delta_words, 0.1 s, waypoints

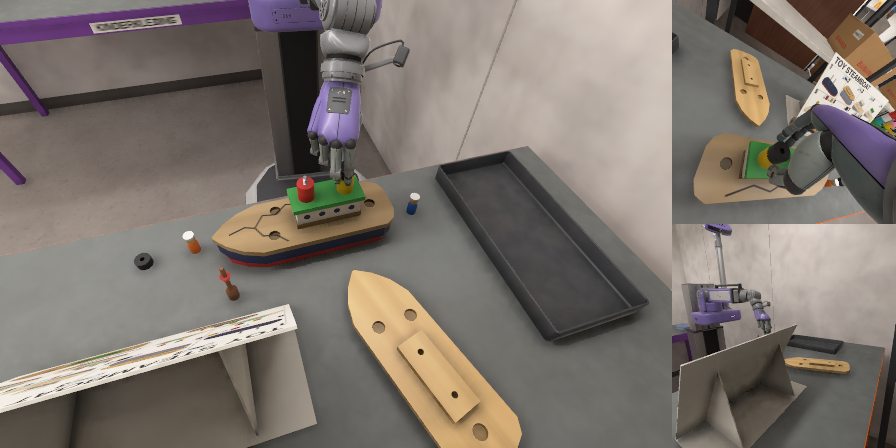R 21 405 443, 1 100 2, -15 2 -99, 37, tips 15 22 122, 24 73 123, 6 74 123, -8 31 78, -18 32 70. Base. Camera 574, 1 79 62, 100 -1 0

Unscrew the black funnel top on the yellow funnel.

R right 1 up 1 near 2 cw 30 tipleft 1 open 1t500500500i500501500m500500501r500500499l500500500 B500500500
